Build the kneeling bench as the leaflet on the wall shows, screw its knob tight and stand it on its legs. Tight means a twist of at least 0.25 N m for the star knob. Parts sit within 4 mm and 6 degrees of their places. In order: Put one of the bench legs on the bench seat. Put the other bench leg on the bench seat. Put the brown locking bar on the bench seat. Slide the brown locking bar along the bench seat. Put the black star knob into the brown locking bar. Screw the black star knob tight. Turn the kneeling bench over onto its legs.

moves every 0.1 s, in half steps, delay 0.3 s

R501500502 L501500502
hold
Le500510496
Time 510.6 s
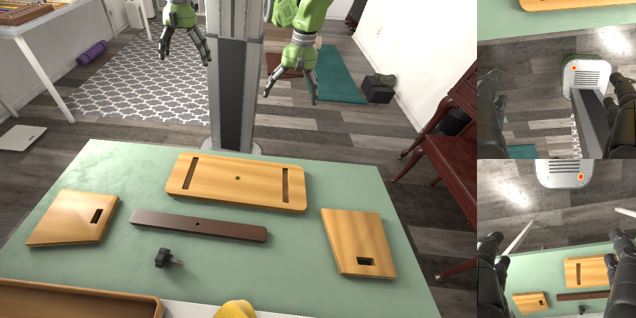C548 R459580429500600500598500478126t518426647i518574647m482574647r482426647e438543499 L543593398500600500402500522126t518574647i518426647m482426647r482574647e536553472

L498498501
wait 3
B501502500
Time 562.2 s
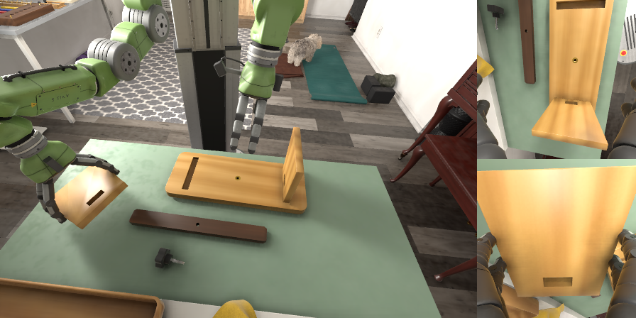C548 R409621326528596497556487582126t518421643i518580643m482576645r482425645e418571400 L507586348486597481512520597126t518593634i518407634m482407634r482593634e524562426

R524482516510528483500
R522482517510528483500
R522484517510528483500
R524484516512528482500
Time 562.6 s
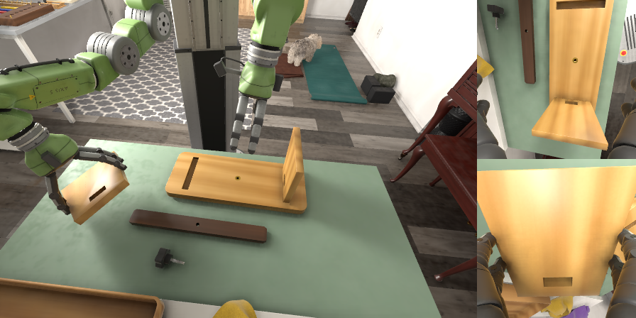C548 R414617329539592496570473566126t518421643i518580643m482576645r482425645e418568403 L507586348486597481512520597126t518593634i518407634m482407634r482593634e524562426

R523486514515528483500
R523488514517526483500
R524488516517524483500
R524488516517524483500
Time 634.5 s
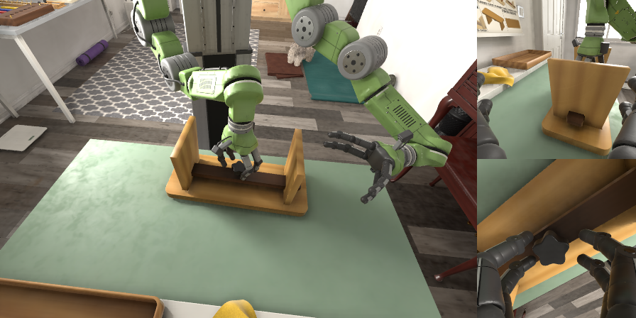C548 R503625352499600500424500565056t518464647i518536647m482536646r482464646e458584410 L568602336402500479479500598126t518591635i518409636m482409636r482591636e585563399

R499500498500476500500t500504499i500494499m500494499r500506499
R501498497500472500500t500502500i500498500m500498500r500502500
R499498498500470500500t500504500i500495500m500495500r500505500
R499498498500474500500t500499501i500502501m500502501r500499501
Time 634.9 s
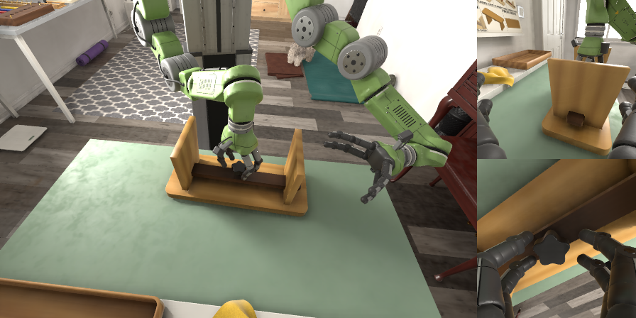C548 R503625352500600500420500560056t518464647i518536647m482536646r482464646e458584410 L568602336402500479479500598126t518591635i518409636m482409636r482591636e585563399

R500498500500482500500t500499500i500502500
R498500501500488500500
R498500501m500501500
Rr500499500
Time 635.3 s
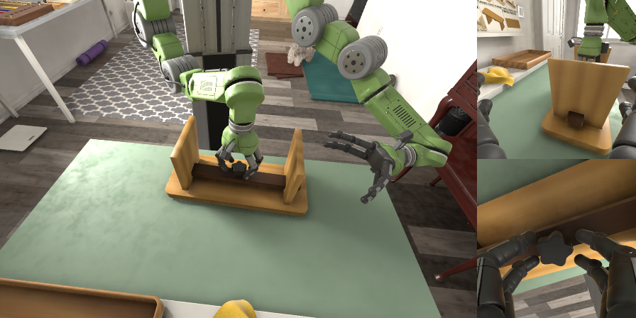C548 R504625351500600500409500542048t518467647i518532647m482532646r482468646e459585409 L568602336402500479479500598126t518591635i518409636m482409636r482591636e585563399

hold
hold
Rt500505500i500494500m500494500r500506500
Rt500511500i500489500m500488500r500512500
Rt500512500i500488500m500488500r500513500
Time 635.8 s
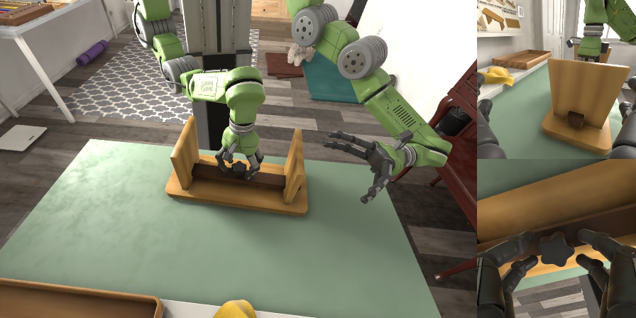C548 R504625351500600500407500538052t518466646i518534647m482534647r482466647e459585409 L568602336402500479479500598126t518591635i518409636m482409636r482591636e585563399

Rt500512500i500488500m500487500r500513500
Rt500501500m500492500r500502500
Rt500504498i500495498m500494498r500508497
Rt500509496i500489495m500488494r500516493
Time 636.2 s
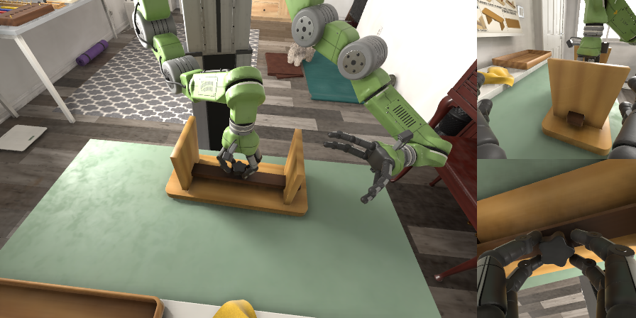C548 R504625351500600500407500538032t518476647i518524647m482523647r482476647e459585409 L568602336402500479479500598126t518591635i518409636m482409636r482591636e585563399

Ri500491496m500490495r500516494
Rt500510496i500490496m500489495r500516494
Rt500511496i500488495m500487495r500518493
Rt499512496i500486494m500485494r500520492
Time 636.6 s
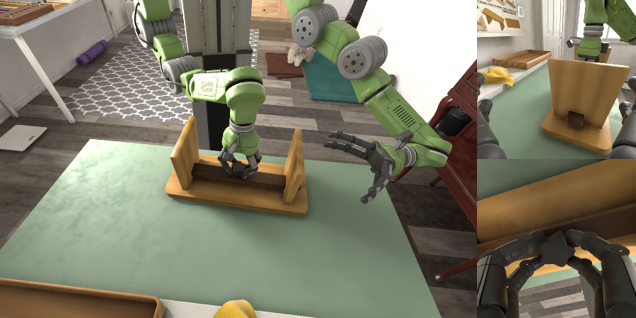C548 R504625351500600500407500538026t519477646i518519646m482519646r482478647e459585409 L568602336402500479479500598126t518591635i518409636m482409636r482591636e585563399

Ri500486495
Rr500519493
R496496501500512500500
R496496501500530500500
R494496502500556500500
R494496502500582500500
R496496501498598501500
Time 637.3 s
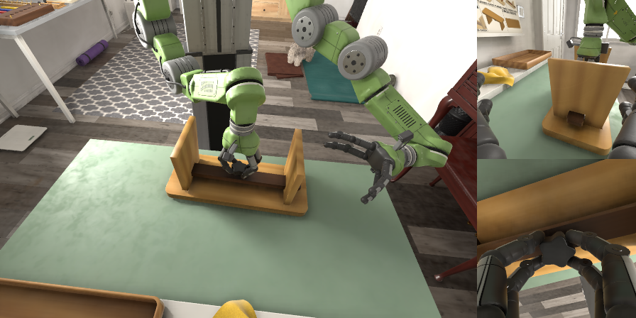C548 R504625350500600500409500541024t519479646i518519645m482519645r482479646e459585409 L568602336402500479479500598126t518591635i518409636m482409636r482591636e585563399

R496498501498602501500
R496496501499602498500
R497496503499602498500e500486500
R497496503500602500500
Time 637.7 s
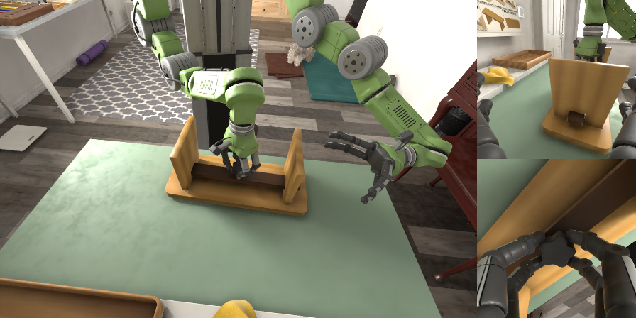C548 R504625351500600500442500582024t519479646i518519645m482519645r482479646e458582410 L568602336402500479479500598126t518591635i518409636m482409636r482591636e585563399

R497498503500602500500
R497498503500602500500
R497496503500602500500
R497498503500604500500
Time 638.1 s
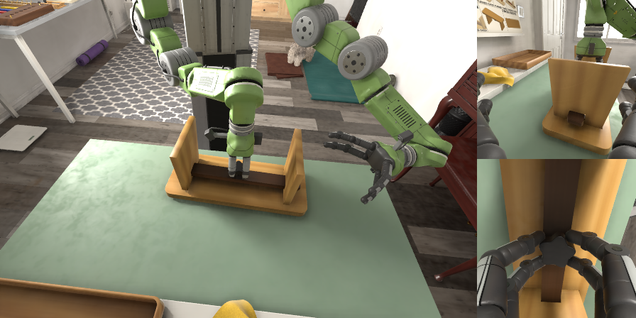C548 R504625351500600500513500599024t519479646i518519645m482519645r482479646e458579411 L568602336402500479479500598126t518591635i518409636m482409636r482591636e585563399

R499498503500604500500
R499498503499602498500e500486500
R499498503499602498500
R499498503500602500500
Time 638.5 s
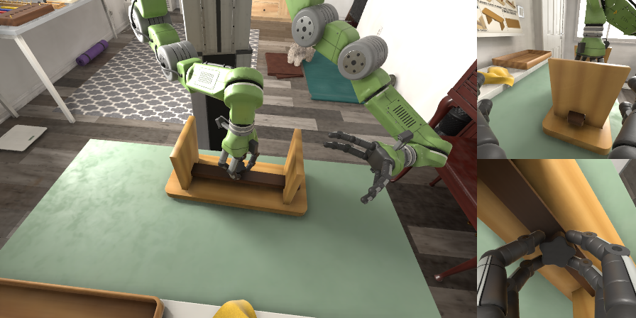C548 R504625351499600500577500564024t519479646i518519645m482519645r482479646e457575411 L568602336402500479479500598126t518591635i518409636m482409636r482591636e585563399

R501498502500600500500e503498497 Le499500498
R501498502500600500500
R501498502499602498500e501504497 Le501498497
R501498502499602498500
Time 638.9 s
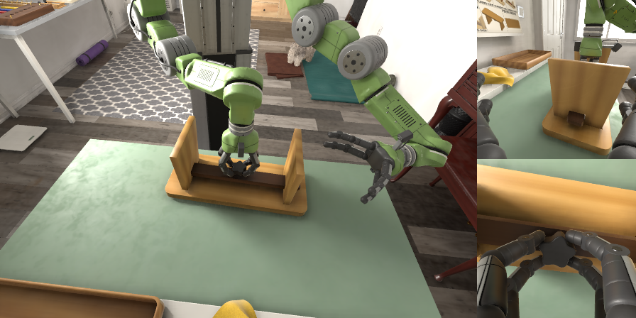C548 R504625351500600500600500493024t519479646i518519645m482519645r482479646e457571412 L568602336402500479479500598126t518591635i518409636m482409636r482591636e585563399

R501498502500602500500e501502497
R501498502500600500500
R501498502498600501500e502506499 Le500500500
R501498502498602501500
